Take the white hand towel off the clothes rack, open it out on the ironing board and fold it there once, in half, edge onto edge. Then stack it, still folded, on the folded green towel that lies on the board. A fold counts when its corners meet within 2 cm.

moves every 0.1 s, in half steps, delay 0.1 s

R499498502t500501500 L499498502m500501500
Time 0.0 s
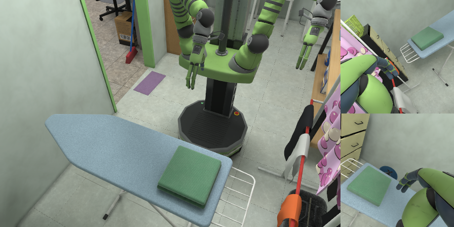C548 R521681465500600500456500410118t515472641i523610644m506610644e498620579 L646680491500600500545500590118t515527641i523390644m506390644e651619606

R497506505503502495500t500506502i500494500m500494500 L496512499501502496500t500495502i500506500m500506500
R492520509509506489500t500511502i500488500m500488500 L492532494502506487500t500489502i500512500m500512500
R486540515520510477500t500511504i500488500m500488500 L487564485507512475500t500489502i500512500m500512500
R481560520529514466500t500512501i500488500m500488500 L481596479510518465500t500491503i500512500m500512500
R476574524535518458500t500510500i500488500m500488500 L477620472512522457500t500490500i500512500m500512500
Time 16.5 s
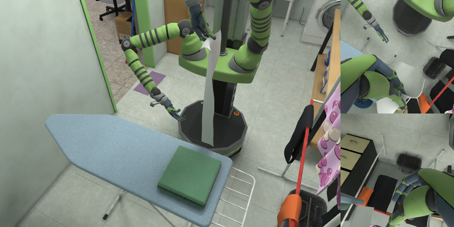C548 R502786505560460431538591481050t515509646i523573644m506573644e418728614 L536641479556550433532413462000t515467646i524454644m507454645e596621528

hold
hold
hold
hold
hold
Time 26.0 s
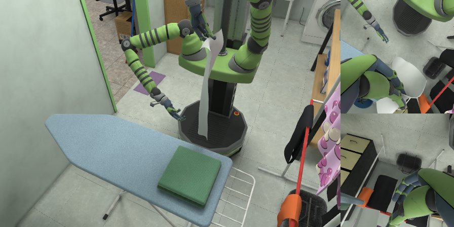C548 R502786505560460431538591481050t515509646i523573644m506573644e418728614 L536641479556550433532413462000t515467646i524454644m507454645e596621528

hold
hold
hold
hold
hold
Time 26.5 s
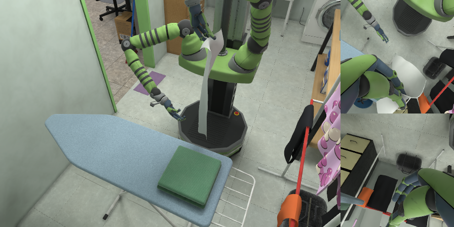C548 R502786505560460431538591481050t515509646i523573644m506573644e418728614 L536641479556550433532413462000t515467646i524454644m507454645e596621528

hold
hold
hold
hold
hold
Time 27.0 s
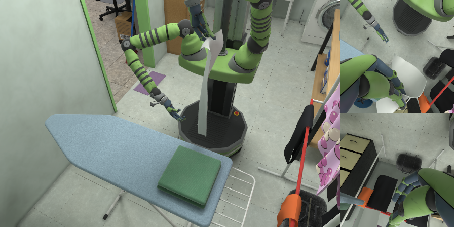C548 R502786505560460431538591481050t515509646i523573644m506573644e418728614 L536641479556550433532413462000t515467646i524454644m507454645e596621528

hold
hold
hold
hold
hold
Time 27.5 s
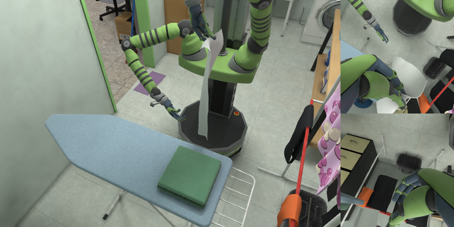C548 R502786505560460431538591481050t515509646i523573644m506573644e418728614 L536641479556550433532413462000t515467646i524454644m507454645e596621528

hold
hold
hold
hold
hold
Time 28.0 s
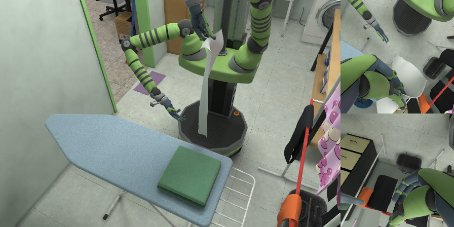C548 R502786505560460431538591481050t515509646i523573644m506573644e418728614 L536641479556550433532413462000t515467646i524454644m507454645e596621528

hold
hold
hold
L505498503500510500500
L508498506500518500500
L511498509500524500500
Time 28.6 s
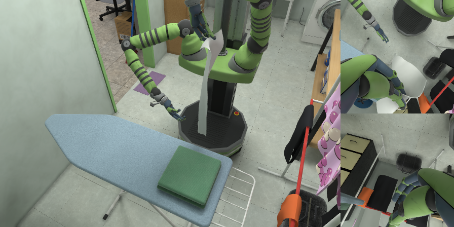C548 R502786505560460431538591481050t515509646i523573644m506573644e418728614 L536641479555550433531413461000t515467646i524454644m507454645e596621528

L514498512500526500500
L517498514500528500500
L519498515501528502500
L520498517501528502500
L520498519501528502500
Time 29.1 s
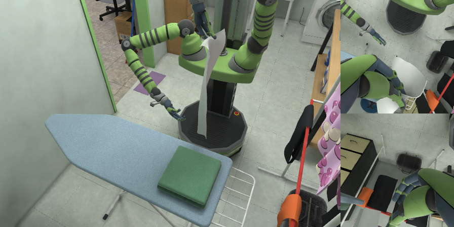C548 R502786505560460431538591481050t515509646i523573644m506573644e418728614 L538641480542549424524413457000t515467646i524454644m507454645e604618531

L523498520500528500500
L523500520500528500500
L523498520500526500500
L523498520502526499500
L522498518502526499500
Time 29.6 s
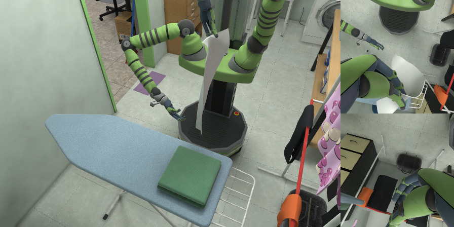C548 R502786505560460431538591481050t515509646i523573644m506573644e418728614 L540641483526550417515413453000t515467646i524454644m507454645e615615535

L520500517500528500500
L519498515501528502500
L517498514501528502500
L516498510500528500500
L512498507500526500500
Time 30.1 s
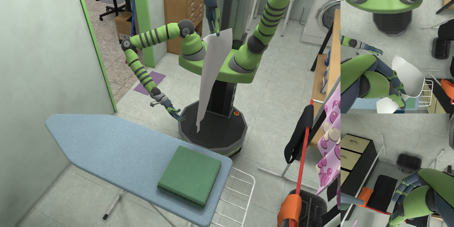C548 R502786505560460431538591481050t515509646i523573644m506573644e418728614 L543641486510550414506413450000t515467646i524454644m507454645e624613539

L509498503500518500500
hold
hold
L503500503500502500500
hold
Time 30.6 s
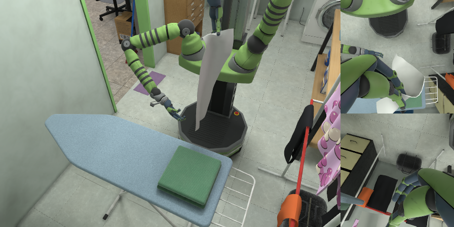C548 R502786505560460431538591481050t515509646i523573644m506573644e418728614 L544641487500550413500413450000t515467646i524454644m507454645e629612542

hold
L504498501
hold
hold
hold
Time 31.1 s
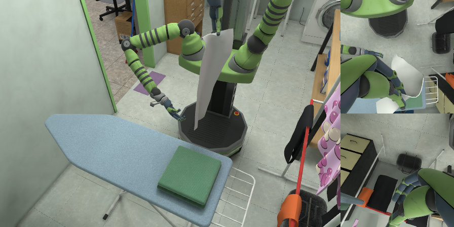C548 R502786505560460431538591481050t515509646i523573644m506573644e418728614 L544641487499550413499413450000t515467646i524454644m507454645e629612542

hold
hold
hold
hold
hold
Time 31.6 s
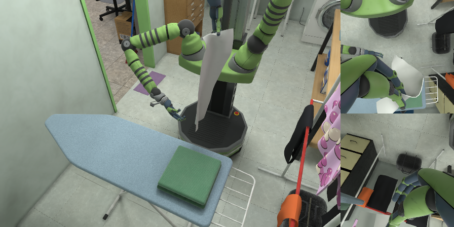C548 R502786505560460431538591481050t515509646i523573644m506573644e418728614 L544641487499550413499413450000t515467646i524454644m507454645e629612542

hold
hold
hold
hold
hold
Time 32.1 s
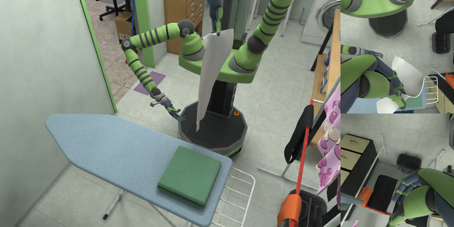C548 R502786505560460431538591481050t515509646i523573644m506573644e418728614 L544641487499550413499413450000t515467646i524454644m507454645e629612542

hold
hold
hold
R510500486495494497500
R520502471488488495500
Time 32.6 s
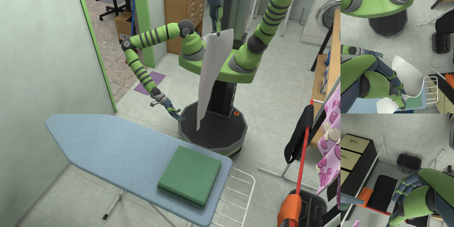C548 R502786505560460431538590481050t515509646i523573644m506573644e418728614 L544641487499550413499413450000t515467646i524454644m507454645e629612542

R532506448481480491500
R541508435476474489500
R548510425471470486500
R553508421470468484500
R560506423473470485500
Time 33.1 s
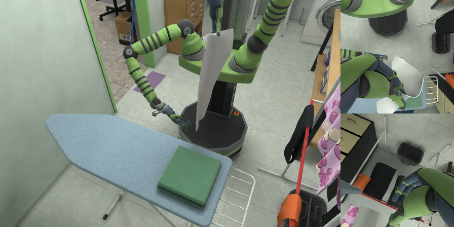C548 R508787496566448445546585475050t515509646i523573644m506573644e422733597 L544641487499550413499413450000t515467646i524454644m507454645e629612542

R566500428478474488500
R569492439483482493500
R570482449
R559470466
R546458478
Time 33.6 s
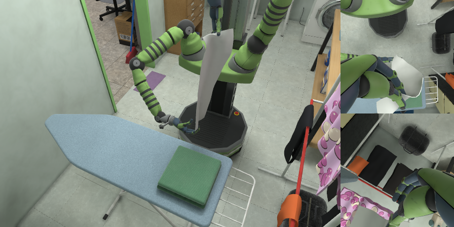C548 R522785482569436466558577472050t515509646i523573644m506573644e434741576 L544641487499550413499413450000t515467646i524454644m507454645e629612542

R526452488
R511448497
R502450499
R501454502
R501468502
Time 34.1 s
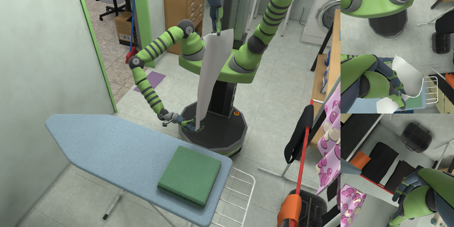C548 R527777480569436466558577471050t515509646i523573644m506573644e434737574 L544641487499550413499413450000t515467646i524454644m507454645e629612542

R501482502
hold
hold
hold
hold
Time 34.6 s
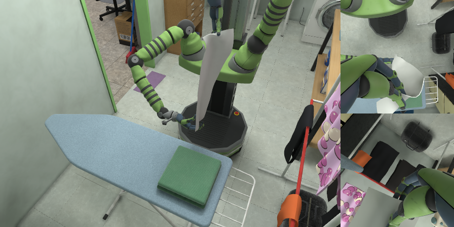C548 R526773480569436466557577472050t515509646i523573644m506573644e433734575 L544641487499550413499413450000t515467646i524454644m507454645e629612542

Rt500504500i500494500m500495500
hold
Rt500504500i500494500m500495500
Rt500505500i500494500m500495500
Rt499505500i500494500m500495500
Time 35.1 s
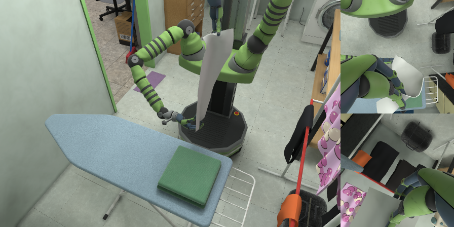C548 R526773480569436466557577471040t515513646i523567644m506568644e433734575 L544641487499550413499413450000t515467646i524454644m507454645e629612542

Rt499505500i500494500m500495500
Rt500505500i500494500m500495500
Rt500505500i500494500m500495500
Rt500505500i500494500m500495500
Rt500505500i500494500m500495500
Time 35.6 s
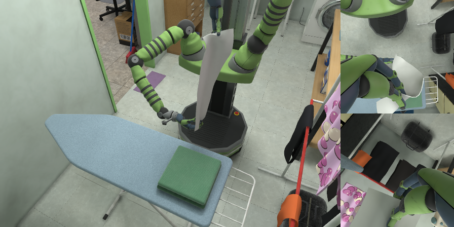C548 R526773480569436466557577471022t515521647i523557644m506560644e433734575 L544641487499550413499413450000t515467646i524454644m507454645e629612542

Rt500505500i500494500m500495500
Rt500505500i500494500m500495500
Rt500505500i500494500m500495500
Rt500504500i500494500m500494500
Rt500504499i500494499m500494499
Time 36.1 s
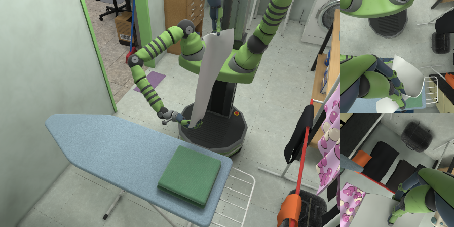C548 R526773480569436466557577471007t515528647i523548644m506552644e433734575 L544641487499550413499413450000t515467646i524454644m507454645e629612542

Rt500504499i500494499m500494499
Rt500504499m500495500
Rt500501500i499498499m500496500
Rm500495500
Rt500503500i498495498m500499499
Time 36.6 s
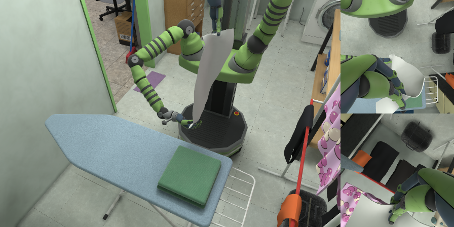C548 R526773480569436466557577471000t515530646i524545645m506545644e433734575 L544641487499550413499413450000t515467646i524454644m507454645e629612542

Rt501509500i498492497m500498498
Rt501514499i497490496m499497497
Rt501515499i497490495
hold
Rm500496498
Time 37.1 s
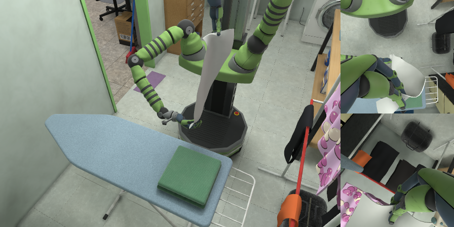C548 R526773480569436466557577471000t514530646i524544645m506545644e433734575 L544641487499550413499413450000t515467646i524454644m507454645e629612542

hold
hold
hold
hold
hold
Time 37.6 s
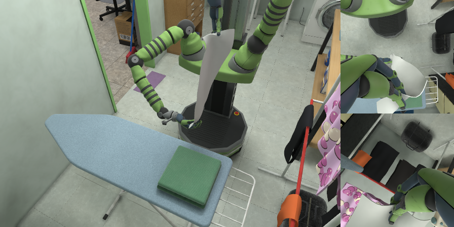C548 R526773480569436466557577471000t514530646i524544645m506545644e433734575 L544641487499550413499413450000t515467646i524454644m507454645e629612542

hold
hold
R494492506503502511500 L499500502503492503500
R483486513507506523500 L495500504507484508500
R465476521509508531500 L489504503509480510500
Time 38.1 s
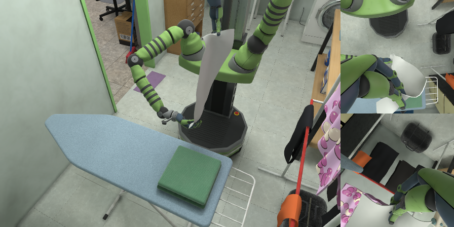C548 R526773481570438465555578472000t514530646i524544645m506545644e432733575 L544641487501551414501414449000t515467646i524454644m507454645e629612542

R451468532512508534500 L485506505510478512500
R435458541513508536500 L480512504510476512500
R419450550513508536500 L475516506510476512500
R404444554513510536500 L470520505510476512500
R391438560511510536500e483332576 L464524507510476512500
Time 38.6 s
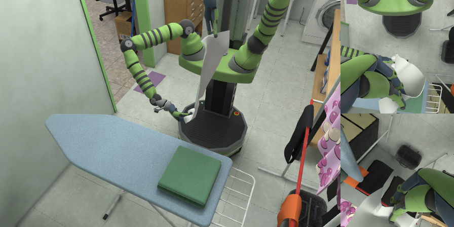C548 R514767487580459456533591476000t514531646i524544645m506546644e424711583 L540644488510557418516418445000t515467646i524454644m507454645e624613539

R381430563511508536500e499322580 L459528504510476512500
R372426566511508536500 L455532503510478514500
R365420564512508534500 L450536501510478514500
R358418564512508534500 L448540499510478514500
R355414561512508534500 L444544496510476512500
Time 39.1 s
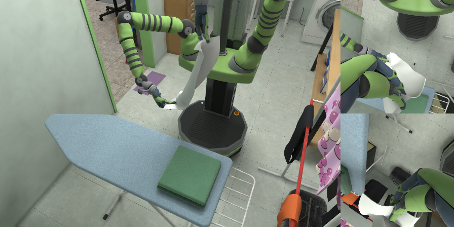C548 R489754499584484448508598483000t515531646i524545645m506546644e424675599 L531650488518564425532424443000t515467646i524454644m507454645e617615534

R354414557513508536500 L441548493510476512500
R352412551511508536500 L438552489510476512500
R353412545511508536500 L435554486510478512500
R356414535510506534500 L432558483508478512500
R359416526510502533500 L428562478508478512500
